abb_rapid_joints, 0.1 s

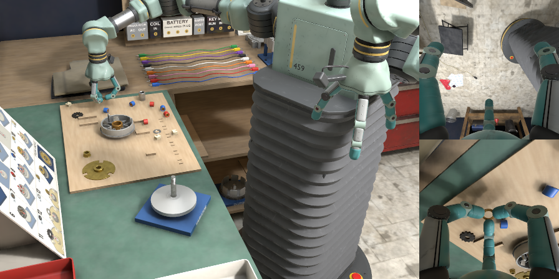R joints 72 88 -91 75 -111 85 55, 336 -671 815, 0 0 -100, 4 100 0, 15, tips 0 -17 132, 13 7 133, -13 7 133. L joints 127 53 -99 111 -107 128 -76, 401 271 1133, 0 0 -100, 0 -100 0, 142, tips 0 82 147, 71 -41 147, -71 -41 147. Torso joints 330. Base. Camera 1159 589 1601, -62 -57 -54, -68 73 2
T_ROB_R: MoveAbsJ [72.5,87.6,-91.5,75.3,-110.5,84.8,55.1], vmax, fine, tool0;
T_ROB_R: g_MoveTo 15.0;
T_ROB_R: Set_thumb [0.0,-16.8,132.4];
T_ROB_R: Set_index [13.1,7.0,132.6];
T_ROB_R: Set_middle [-13.1,7.2,132.6];
T_ROB_L: MoveAbsJ [127.4,52.8,-98.5,110.6,-106.8,127.6,-76.2], vmax, fine, tool0;
T_ROB_L: g_MoveTo 142.1;
T_ROB_L: Set_thumb [0.0,82.0,146.6];
T_ROB_L: Set_index [71.1,-41.1,146.5];
T_ROB_L: Set_middle [-71.1,-41.1,146.5];
Set_torso [329.9];
Set_base [0.0,0.0,0.0];

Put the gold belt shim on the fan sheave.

T_ROB_R: MoveAbsJ [75.9,88.6,-88.5,82.8,-116.6,92.5,59.1], vmax, fine, tool0;
T_ROB_R: g_MoveTo 0.2;
T_ROB_R: Set_thumb [0.0,-13.8,130.8];
T_ROB_R: Set_index [8.3,4.5,129.8];
T_ROB_R: Set_middle [-8.4,4.7,129.9];
T_ROB_L: MoveAbsJ [127.4,52.9,-98.5,110.7,-106.8,127.6,-76.3], vmax, fine, tool0;
